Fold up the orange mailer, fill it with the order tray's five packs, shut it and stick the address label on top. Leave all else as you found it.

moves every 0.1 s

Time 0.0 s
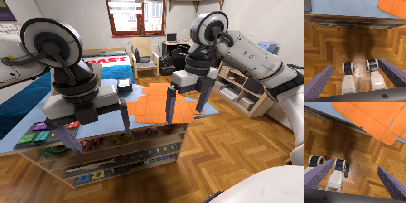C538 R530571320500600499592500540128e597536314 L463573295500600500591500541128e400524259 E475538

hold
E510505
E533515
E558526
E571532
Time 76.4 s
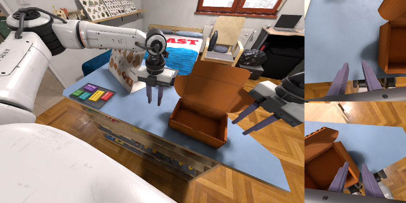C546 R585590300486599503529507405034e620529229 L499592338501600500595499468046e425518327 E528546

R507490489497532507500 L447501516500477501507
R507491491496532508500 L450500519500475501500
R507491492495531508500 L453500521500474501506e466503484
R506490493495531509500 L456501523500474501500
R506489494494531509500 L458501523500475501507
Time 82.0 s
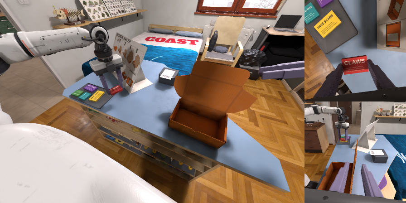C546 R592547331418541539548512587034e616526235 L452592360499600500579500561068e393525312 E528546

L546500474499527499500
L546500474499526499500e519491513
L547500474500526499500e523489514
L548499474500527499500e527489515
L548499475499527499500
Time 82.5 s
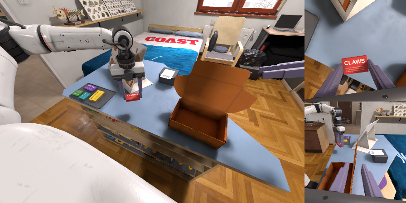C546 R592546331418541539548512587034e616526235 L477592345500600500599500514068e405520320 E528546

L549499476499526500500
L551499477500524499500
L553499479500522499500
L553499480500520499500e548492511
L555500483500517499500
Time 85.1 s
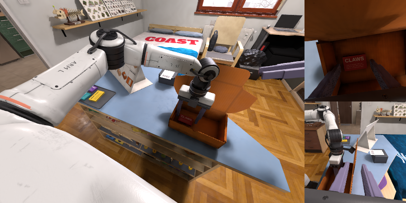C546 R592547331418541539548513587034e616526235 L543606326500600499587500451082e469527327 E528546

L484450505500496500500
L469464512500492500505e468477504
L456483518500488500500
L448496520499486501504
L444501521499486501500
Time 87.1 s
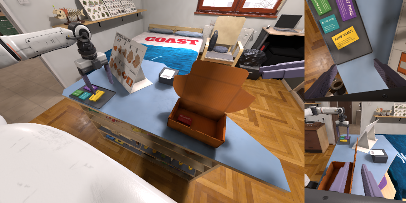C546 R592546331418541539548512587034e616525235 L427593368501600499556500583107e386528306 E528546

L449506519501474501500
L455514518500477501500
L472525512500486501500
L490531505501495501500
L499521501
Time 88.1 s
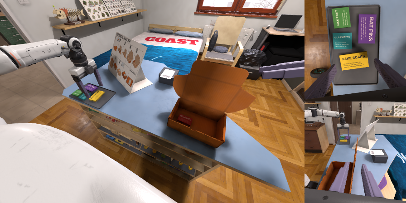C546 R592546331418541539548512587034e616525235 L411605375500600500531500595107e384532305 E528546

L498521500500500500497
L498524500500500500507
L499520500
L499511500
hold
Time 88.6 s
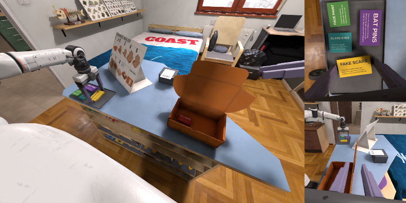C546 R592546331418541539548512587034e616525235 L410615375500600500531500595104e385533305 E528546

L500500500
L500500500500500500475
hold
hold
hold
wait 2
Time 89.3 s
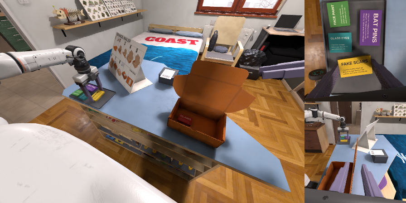C546 R592546331418541539548512587034e616525235 L410615375500600500531500595087e385533305 E528546

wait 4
L500499500
L500496500
L500491500
L500484499
L501480499
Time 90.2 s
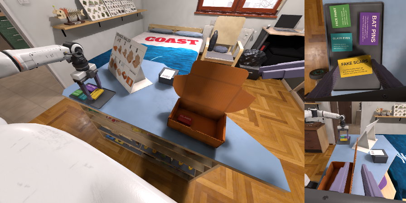C546 R592546331418541539548512587034e616525235 L410611374500600500531500595087e384533305 E528546

L501486500
L500495500
hold
hold
L502475500e501493500
L507454499500503500500e501489500
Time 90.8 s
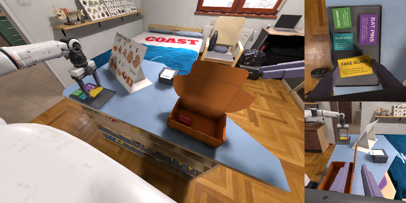C546 R592547331418542539548513587034e616525235 L411603374500600500531500595087e384531304 E528546

L525460492500512500500
L542480484499521500500
L550493481499525500500
L551499480499526500500
L552500480499527499500
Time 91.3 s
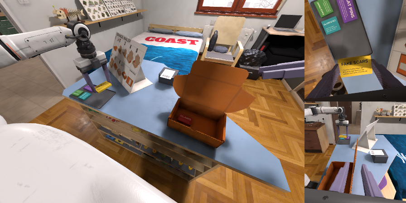C546 R592546331418541539548512587034e616526235 L432592367499600500564500577087e387528307 E528546

L552500480499527499500
L553500481500527499500e518488515
L555500481500526499500
L555499481500525499500
L555500481499524499500
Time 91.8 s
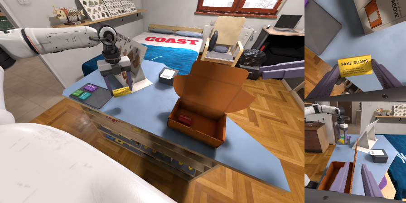C546 R592546331418541539548512587034e616525235 L462591355499600500593500536087e398522316 E528546

L554500481499522499500
L553501480500521500500
L554500480500520499500e540490517
L555500480500518499500e542490515
L554499481500516499500e545493513
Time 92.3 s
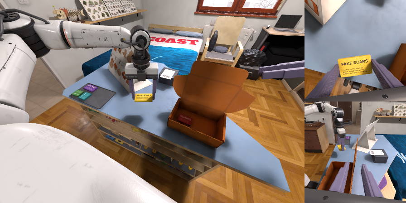C546 R592547331418542539548512587034e616525235 L489592345499600500600501500087e420518326 E528546

L554499481500516499500e546495510
L553499482500515499500e547496507
L553499484500514499500e549498504
L554500483500513499500e551500501
L556501481500513499500e553501497
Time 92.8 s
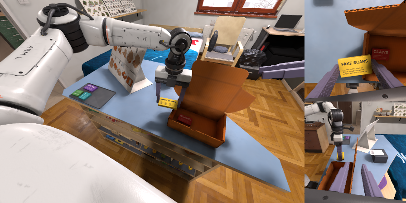C546 R592547331418542539548512587034e616525235 L522591334499600499595500469087e448516329 E528546

L556502480500514499500
L551506480500513499500
L536518487501508499500
L518530494501504499500
L506535499500502499500
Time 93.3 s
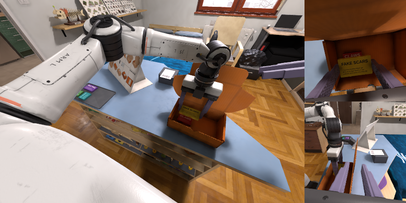C546 R592546331418541539548512587034e616525235 L544599325499600499587500451087e470521326 E528546

L501534501
L499525501
L499516500500500500509
L499509500
L499505500500500500514
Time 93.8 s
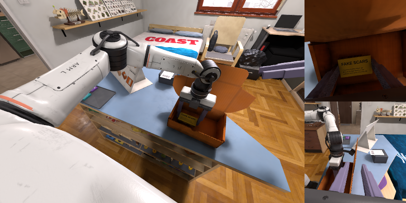C546 R592546331418541539548512587034e616525235 L544611325500600499587500451087e471528326 E528546

L500502501
hold
L500500500
hold
hold
L500496500
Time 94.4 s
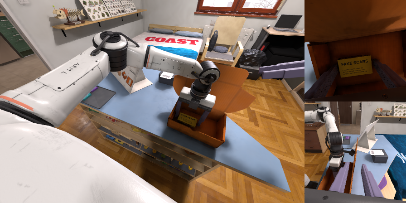C546 R592546331418541539548512587034e616525235 L544612325500600499587500451101e471528326 E528546

L500475500
L497454501500499500503
L482456506500496500500e479473502
L465470512500493500497
L454485515500491500500
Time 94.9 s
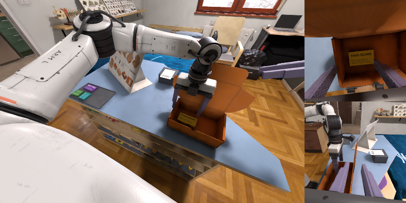C546 R592546331418541539547512587034e616526235 L536594328500600500590500456104e461517327 E528546

L448494516500490500492
L445499516499489501500
L445499516499489501497
L444500517500489501500e449500496
L443500518500489501500e449500492
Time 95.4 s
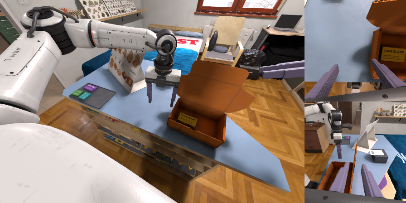C546 R592546331418541539548512587034e616526235 L507593337501600500597499475094e432517329 E528546

L443500517500489501500e451504489
L444501517500489501496e453507486
L445502518500489501500e457508484
L445502519499488501500e460509482
L444500519499486501500e462510480
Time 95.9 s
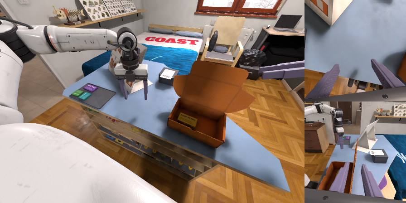C546 R592547331418541539548512587034e616526235 L476593348501600499600499497090e405521320 E528546

L444498519500485501495e464510478
L445497519501484501500
L445498519500483501496
L445500519500482501500
L446501518500481501497
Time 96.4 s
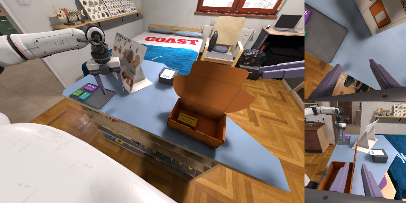C546 R592547331418541539548512587034e616526235 L445592358501600499596499528081e388527308 E528546

L446501518500480501500
L445501518500479501496
L445501518500478501500
L446501518501478501496
L446501518501478501500
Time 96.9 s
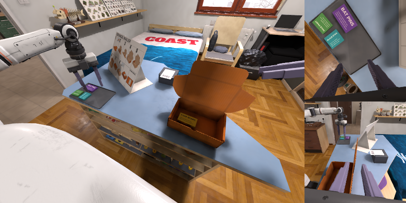C546 R592547331418541539548512587034e616526235 L415593369501600499577500564070e382532301 E528546

L446501518500478501496
L445501518500478501500
L445501518501479501497
L447505517501480501500e509493509
L454511515501482501500
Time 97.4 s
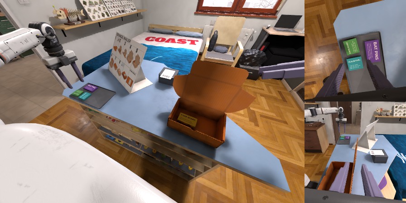C546 R592546331418541539548512587034e616526235 L384594378501600499544500590063e384531304 E528546

L472520511501489501500
L489528506500496501500
L498520503
L500507501501500501500
hold
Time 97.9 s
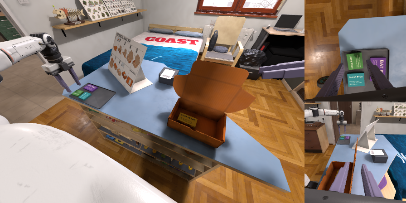C546 R592546331418541539548512587034e616525235 L377604381500600499535500594063e386531307 E528546

hold
hold
hold
L501511500500501500500
L501521499500501500503
L501524499500501500500
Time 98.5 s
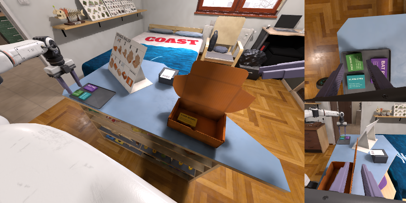C546 R592547331418541539548512587034e616526235 L377608381500600500535500594063e386532307 E528546

L501520499
L501511500
L500503500501500500495
L500500500
L500500500500500500473
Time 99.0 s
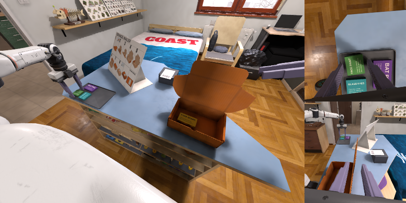C546 R592546331418541539548512587034e616526235 L377614380500600501536499593066e386534306 E528546

hold
hold
hold
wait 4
L500499500
L500496500
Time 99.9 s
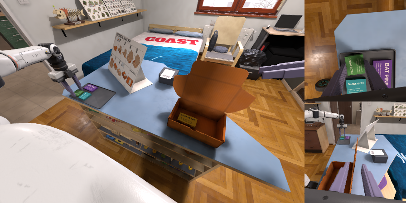C546 R592547331418541539548512587034e616526235 L377614381500600500536500593049e386534307 E528546

L500491501
L500484500
L500480500
L500487500
L500496500
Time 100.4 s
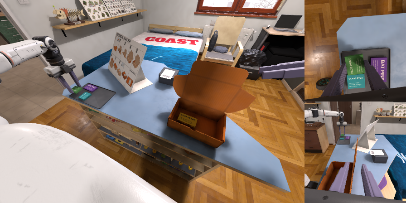C546 R592546331418541539548512587034e616526235 L377606381500600500536500593049e386532306 E528546

hold
hold
L502475499500501500500
L507454498500503500500
L525462492500510500500
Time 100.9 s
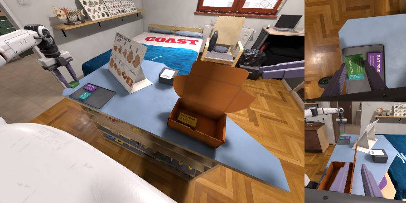C546 R592546331418541539548512587034e616526235 L379596380500600501538499593049e385531305 E528546

L544483486499517500500
L552496484499521500500
L554501483499522499500
L555502482499522499500
L555501482499522499500
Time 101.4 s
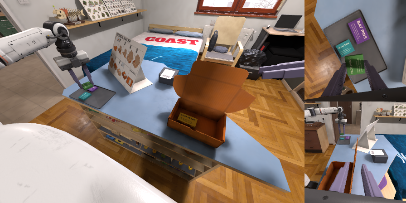C546 R592547331418541539547512587034e616526235 L408592371499600501572500569049e381532301 E528546

L555500482499522499500e505495505
L556500482499522499500e507492508
L557500481499522499500e510491511
L557501481499521499500
L556500481500520499500
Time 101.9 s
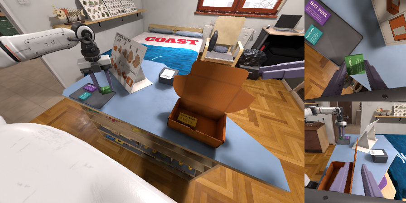C546 R592547331418541539548512587034e616526235 L439592361499600500594500535049e386528306 E528546

L555500482500520499500
L555500483499519499500
L554500484499517499500
L554500483500515499500e529487520
L554500482500515500500e533486520
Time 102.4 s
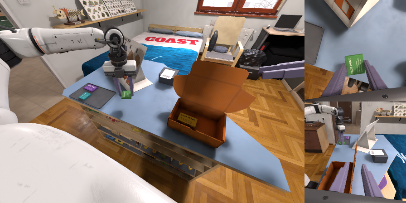C546 R592547331418542539548512587034e616526235 L469592351500600500600500502049e400522317 E528546

L555499481500514500500e537488520
L555500481500512499500e541492519
L554501481500511499500e542492516
L554501482499511499500e545493514
L555500484500511499500e548495512
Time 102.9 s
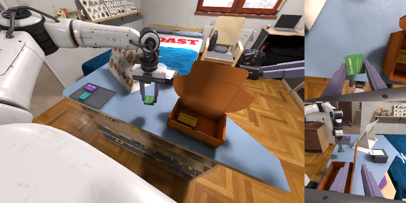C546 R592547331418542539548512587034e616526235 L499592340499600499598501479049e423517327 E528546

L555501484500511499500e549497509
L554501483500511499500e550498505
L554500483500511499500e550498501
L554499483500511499500
L553500483500510499500
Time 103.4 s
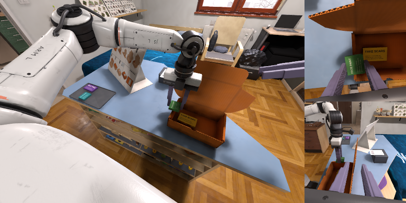C546 R592547331418541539548512587034e616526235 L529592331499600499591500459049e452516329 E528546

L545509486501509499500
L534519490501507499500
L519528495
L506532500500501499500
L500525502
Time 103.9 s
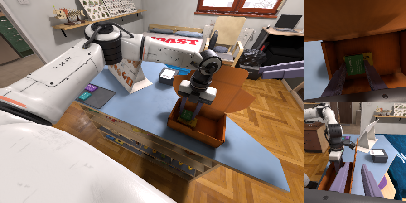C546 R592547331418542539548512587034e616525235 L542605327500600499587500451049e468523327 E528546

L500515501500500500507
L500508500
L500505500500500500514
L500502500500500500512
hold
hold
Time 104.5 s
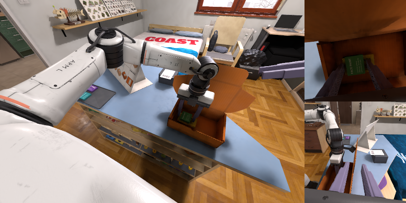C546 R592547331418541539548512587034e616526235 L542609327500600499587500451063e469526327 E528546

L499496500
L498475500
L493456501
L474463504e472476503
L454482508500499500500
